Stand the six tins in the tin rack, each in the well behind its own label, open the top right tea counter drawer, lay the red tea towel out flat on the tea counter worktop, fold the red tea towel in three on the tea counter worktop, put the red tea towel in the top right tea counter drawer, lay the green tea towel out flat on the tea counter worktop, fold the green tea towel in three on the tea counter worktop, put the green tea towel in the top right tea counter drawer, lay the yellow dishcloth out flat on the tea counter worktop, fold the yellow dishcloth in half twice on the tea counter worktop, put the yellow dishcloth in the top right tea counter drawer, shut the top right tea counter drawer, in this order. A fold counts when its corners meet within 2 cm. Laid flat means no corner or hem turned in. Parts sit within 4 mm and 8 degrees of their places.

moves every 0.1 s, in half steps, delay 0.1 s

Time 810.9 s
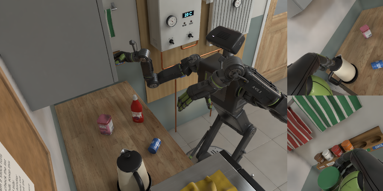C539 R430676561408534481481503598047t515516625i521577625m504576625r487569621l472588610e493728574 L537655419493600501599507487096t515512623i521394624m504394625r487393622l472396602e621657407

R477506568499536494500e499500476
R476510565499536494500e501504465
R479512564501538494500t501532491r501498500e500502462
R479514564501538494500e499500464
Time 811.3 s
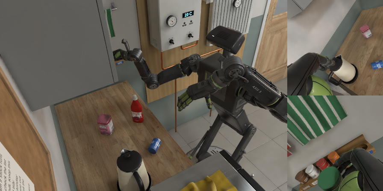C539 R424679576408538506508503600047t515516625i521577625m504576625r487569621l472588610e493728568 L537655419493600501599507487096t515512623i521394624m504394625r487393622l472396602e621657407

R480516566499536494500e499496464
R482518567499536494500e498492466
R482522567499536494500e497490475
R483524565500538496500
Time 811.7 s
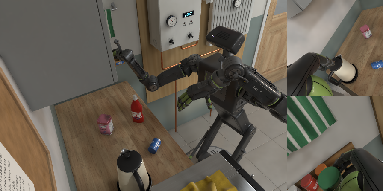C539 R420683592415543530535503594046t515516624i521577625m504576625r488570622l472588610e492726562 L537655419493600501599507487096t515512623i521394624m504394625r487393622l472396602e621657407

R485526566500538496500
R486530567499536494500
R490534569499536494500
R493534564500534496500
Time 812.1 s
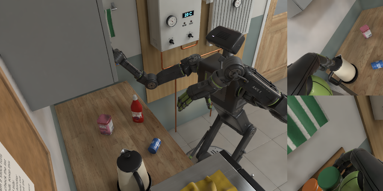C539 R417690607428546552559501581046t515516624i521577625m504576625r488570622l472588610e490722565 L537655419493600501599507487096t515512623i521394624m504394625r487393622l472396602e621657407

R497520538499522497500
R501504513
hold
hold
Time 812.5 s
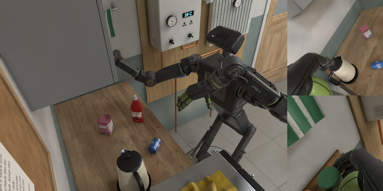C539 R416693613434547559567500574046t515516624i521577625m504576625r488570622l472588610e490719566 L536655419493600501599507487096t515512623i521394624m504394625r487393622l472396602e621657407

hold
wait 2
R504498498
hold
R506496499
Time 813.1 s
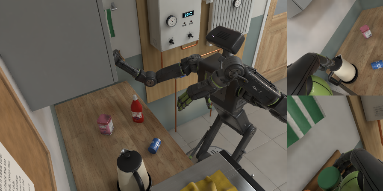C539 R416694612434547559567500575046t515516624i521577625m504576625r488570622l472588610e490720566 L536655419493600501599507487096t515512623i521394624m504394625r487393622l472396602e621657407

hold
hold
R498494518498500496500
R492492535495500492500
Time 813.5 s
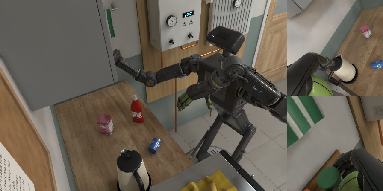C539 R416693613435548559567500575046t515516624i521577625m504576625r488570622l472588610e489719567 L537655419493600501599507487096t515512623i521394624m504394625r487393622l472396602e621657407

R490492543494500491500
R489494540493500493500
R489500536494500494500
R491506530
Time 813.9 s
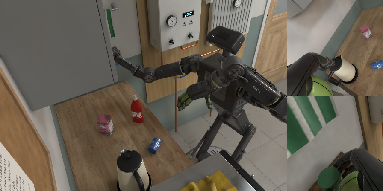C539 R413693622438555556567500574046t515516624i521577625m504576625r488570622l472588610e488712570 L537655420493600501599507487096t515512623i521394624m504394625r487393622l472396602e621657407

R497504517
hold
hold
hold
hold
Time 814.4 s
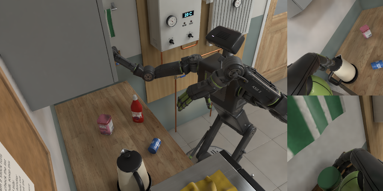C539 R412694624438555556567499574046t515516624i521577625m504576625r488570622l472588610e488711571 L536655419493600501599507487096t515512623i521394624m504394625r487393622l472396602e621657407

hold
hold
R506494499
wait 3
R503500499
R503504499498500499500
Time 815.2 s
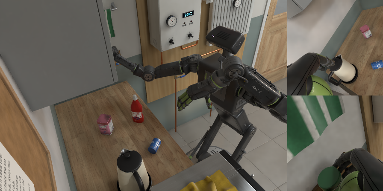C539 R412694624438555556567499574046t515516624i521577625m504576625r488570622l472588610e488712571 L536655419493600501599507487096t515512623i521394624m504394625r487393622l472396602e621657407

R503506499
R506506499
R506508499
R503508499t501531492i500482497r499498499
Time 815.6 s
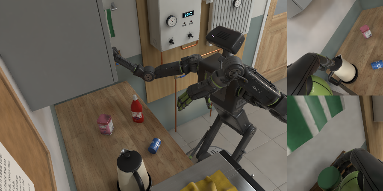C539 R412696624438556556567500574046t515516624i521577625m504576625r488570622l472588610e488713571 L536655419493600501599507487096t515512623i521394624m504394625r487393622l472396602e621657407

R503506499
R506506499
R506508499
R504508500
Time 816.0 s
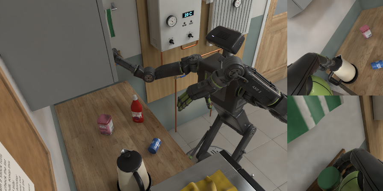C539 R412699624438556556567500574046t514516624i521577626m504576625r487569621l472588610e488715571 L536655419493600501599507487096t515512623i521394624m504394625r487393622l472396602e621657407

R503508499
R503506499
R503506499500498500500
R506508499
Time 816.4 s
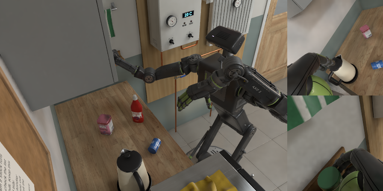C539 R412701624438556556567500574046t514516624i521577626m504576625r487569621l472588610e489716572 L536655420493600501599507487096t515512623i521394624m504394625r487393622l472396602e621657407

R506506499
R503496499500500500500
hold
hold
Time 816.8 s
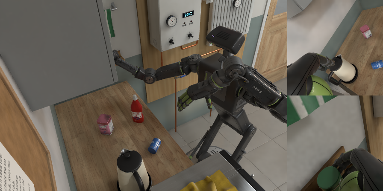C539 R412701624438555555566499575046t514516624i522577626m503576625r487569621l472588610e489717572 L537655419493600501599507487096t515512623i521394624m504394625r487393622l472396602e621657407

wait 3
Rt502527494i499484497m501490497
Rt501511498i500493499m501496499r500499500
Rt500499500i500501500m500501500r500501500
Rt500497500i500503500m500503500r500503500l500503499
Rt500496500i500505500m500504500r500505500l500504499
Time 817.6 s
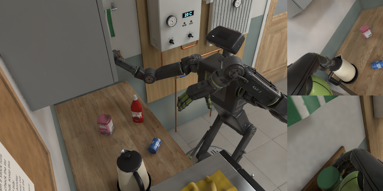C539 R412701624438555555566500575050t514514624i522579626m504577625r487569621l472588610e489717572 L537655419493600501599507487096t515512623i521394624m504394625r487393622l472396602e621657407

Rt500492500i500508500m500509500r500514500l500507497
Rt501495500i500504500m500506500r500513501l500504498
Rt501498500m500503500l500501500
Rt501501500i499499500r501503500l500496502
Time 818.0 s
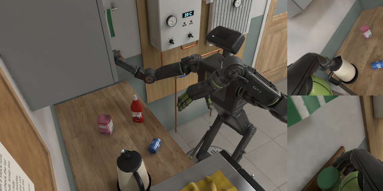C539 R412701624438555555566500575063t515507624i522585626m504585625r487583622l472593607e489717572 L537655419493600501599507487096t515512623i521394624m504394625r487393622l472396602e621657407

R516482489l501493502
R532464475t500499500i500501500m500501500r500502500l501496501
R543460465t500499500
R546462465t500497500i500504500m500504500r500504500l500504499
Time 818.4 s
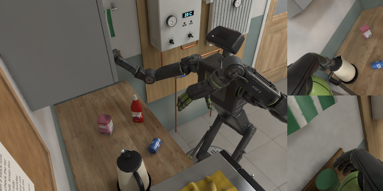C539 R416697621438555555566500575063t515508624i521585626m504585625r487585622l473588609e489718570 L536655420493600501599507487096t515512623i521394624m504394625r487393622l472396602e621657407

R545468462t500496500i500504500m500504500r500504500l500504499e501508461
R546472460r500504500e503508443
R550476458t500495500i500505500m500505500r500505500l500504499e506510433
R550480461r500504500e509508433
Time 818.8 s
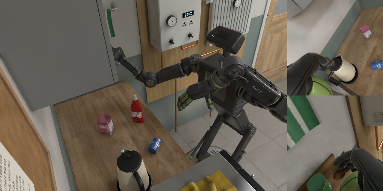C539 R425691612437555555566500575071t515504624i521589626m504589625r487590622l473592608e490721559 L537655419493600501599507487096t515512623i521394624m504394625r487393622l472396602e621657407

R536488473e508506453
hold
hold
hold
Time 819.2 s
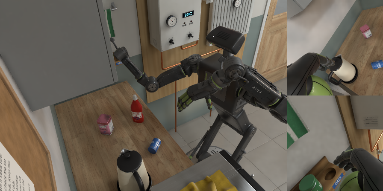C539 R431689607438555555566500575077t515501624i521593626m504593625r487593622l473593608e491722554 L537655419493600501599507487096t515512623i521394624m504394625r487393622l472396602e621657407

R502498501
hold
hold
R503496499499500497500
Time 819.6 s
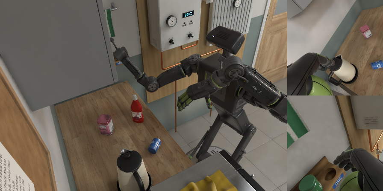C539 R431689608438555555566500575077t515501624i521593626m504593625r487593622l473593608e491722554 L537655419493600501599507487096t515512623i521394624m504394625r487393622l472396602e621657407

R501496498500496496500
R498494496501492494500
R495494492503490492500
R494492491504488490500e499498506
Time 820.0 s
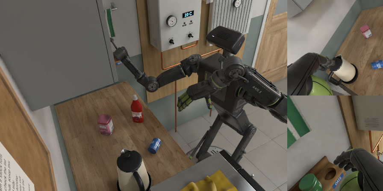C539 R430688607438557553563497577077t515501624i521593626m504593625r487593622l473593608e491721553 L537655419493600501599507487096t515512623i521394624m504394625r487393622l472396602e621657407

R493490489506484487500e497498508
R492488486506480483500e499498506
R490486482507478481500e499496506
R489486479509476478500e499496506
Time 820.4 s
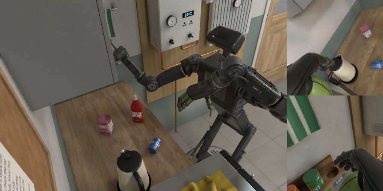C539 R428687603438562548552487584077t515501624i521593626m504593625r487593622l473593608e491721555 L537655419493600501599507487096t515512623i521394624m504394625r487393622l472396602e621657407

R487486475513472475500e499498506
R486486473514468473500e497498508
R487484471516468470500e497496508
R489484469520466468500e497496508
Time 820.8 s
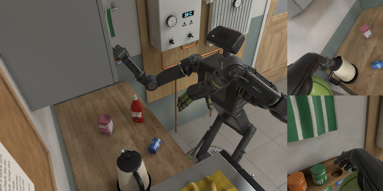C539 R425685597442570542529470591077t515501624i521593626m504593625r487593622l473593608e490720557 L537655419493600501599507487096t515512623i521394624m504394625r487393622l472396602e621657407

R489484465524464465500e496496510
R488486462526462462500e497496512
R489486460530460460500e498496511
R492486460534458457500e498496511
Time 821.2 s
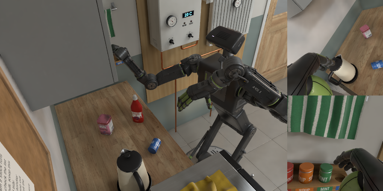C539 R422682590452578541493450587077t515501624i521593626m504593625r487593622l473593608e490719559 L537655419493600501599507487096t515512623i521394624m504394625r487393622l472396602e621657407

R493490458538458455500e497496512
R493490458543458454500e497496512
R494492454546458453500e498496511
R495494452550456451500e498494515
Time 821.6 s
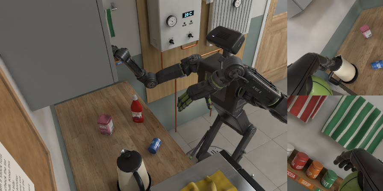C539 R420681580465578552450438560077t515501624i521593626m504593625r487593622l473593608e489719562 L537655419493600501599507487096t515512623i521394624m504394625r487393622l472396602e621657407

R496496450554454451500e498494515
R495500447558454449500e498496511
R493504439562452449500e498494511
R492508426566446447500e497492508
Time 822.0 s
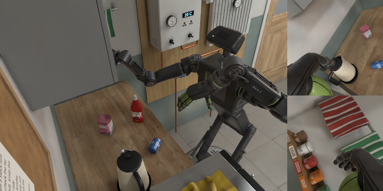C539 R419680570473564572415449513077t515501624i521593626m504593625r487593622l473593608e489717565 L537655419493600501599507487096t515512623i521394624m504394625r487393622l472396602e621657407

R489516408569438446500e497488505
R488530387569430446500e496486500
R493540368561426448500e496484491
R502552357549426452500e496482483
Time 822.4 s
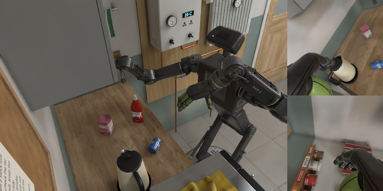C539 R415685548456538582411495454077t515501624i521593626m504593625r487593622l473593608e488714565 L537655419493600501599507487096t515512623i521394624m504394625r487393622l472396602e621657407

R514556353536430457500e496476476
R528562357528434459500e495472474
R541562366521438459500e498476473
R555562374514442459500e498474473
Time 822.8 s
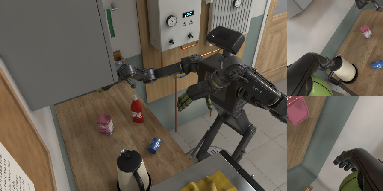C539 R417698517431536563449537422078t515501624i521593626m504593625r487594622l473593608e487709560 L537655419493600501599507487096t515512623i521394624m504394625r487393622l472396602e621657407

R564560382511444460500e499474471
R572556396511448460500e500474469
R579554408511452460500e501470472
R583550420511454460500e502472471
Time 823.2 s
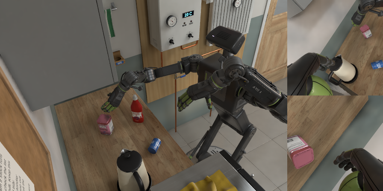C539 R431712492424553538496554416078t515501624i521593626m504593625r487594622l473593608e487703554 L537655419493600501599507487096t515512623i521394624m504394625r487393622l472396602e621657407

R585544433510458461500e503472473
R584540444509462463500e503474476
R584534453508466465500e503472476
R583528462506468464500e503474476
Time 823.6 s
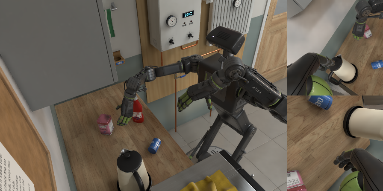C539 R449723477432570521536557426078t515501624i521593626m504593625r487594622l473593608e488698549 L537655419493600501599507487096t515512623i521394624m504394625r487393622l472396602e621657407

R578522469506472464500e505474477 Le498500499
R575516474507476467500e508474476
R569514480505478470500e507480478
R566508485504480472500e506480483
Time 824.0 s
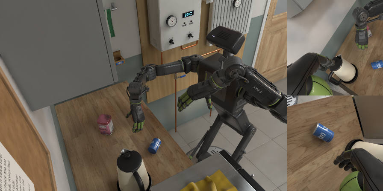C539 R466728470448584513563548439078t515501624i521593626m504593625r487593622l473593608e489692545 L537655419493600501599507487096t515512623i521394624m504394625r487393622l472396602e621657407

R560504490504484472500e506480483
R553500491503486473500e507478485
R546502494502488478500e506484483
R543498496501490479500e505486484
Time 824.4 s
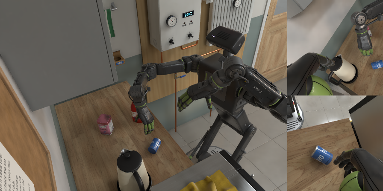C539 R478730466464593510578535449078t515501624i521593626m504593625r487593622l473593608e490688543 L537655419493600501599507487096t515512623i521394624m504394625r487393622l472396602e621657407

R540496497500492481500e505486489
R534492498501492484500e505486492
R529494499501494484500e505492489
R523494498500496486500e505492492
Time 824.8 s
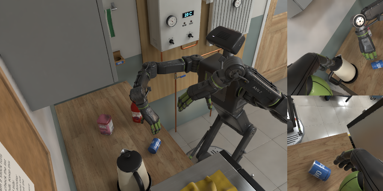C539 R487730465476597508585525454078t515501624i521593626m504593625r487593622l473593608e491685541 L537655419493600501599507487096t515512623i521394624m504394625r487393622l472396602e621656407

R517496499499498490500e504490493
R516494501500498493500
R513494501501498494500
R508496503500498496500
